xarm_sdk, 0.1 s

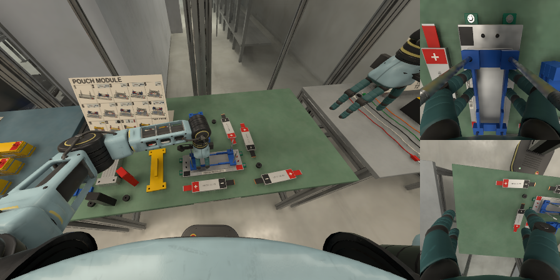R 449 -441 340, 0 0 -100, -25 97 0, 112, tips 19 -66 131, 19 66 131, -19 66 131, -19 -66 131. L 424 35 47, -1 0 -100, 99 13 -1, 54, tips 19 35 131, 19 -35 131, -19 -35 131, -19 35 131. Base. Head 0 54. Camera 127 -2 621, 58 0 -81, 0 -100 0
right.set_servo_cartesian([449.2, -440.5, 339.7, -179.9, 0.0, -165.6])
right.set_gripper_position(850)
right.move_thumb(18.6, -66.1, 131.1)
right.move_index(18.6, 65.9, 131.1)
right.move_middle(-18.6, 65.9, 131.1)
right.move_ring(-18.6, -66.0, 131.1)
left.set_servo_cartesian([423.9, 34.7, 46.9, -179.5, -0.1, 97.3])
left.set_gripper_position(411)
left.move_thumb(18.6, 35.2, 130.9)
left.move_index(18.6, -35.0, 131.2)
left.move_middle(-18.6, -34.9, 131.1)
left.move_ring(-18.6, 35.3, 131.1)
base.move(0.0, 0.0, 0.0)
head.move(0.1, 54.4)

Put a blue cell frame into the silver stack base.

right.set_servo_cartesian([449.2, -440.2, 339.8, -179.9, 0.0, -165.6])
right.move_thumb(18.6, -65.8, 131.2)
right.move_index(18.6, 65.7, 131.2)
right.move_middle(-18.6, 65.7, 131.2)
right.move_ring(-18.6, -65.7, 131.2)
left.set_servo_cartesian([424.0, 35.7, 29.4, -179.7, 0.0, 97.3])
left.set_gripper_position(297)
left.move_thumb(18.6, 26.2, 129.9)
left.move_index(18.6, -19.0, 128.2)
left.move_middle(-18.6, -18.9, 128.1)
left.move_ring(-18.6, 19.3, 128.1)
base.move(-0.2, -0.2, 0.0)
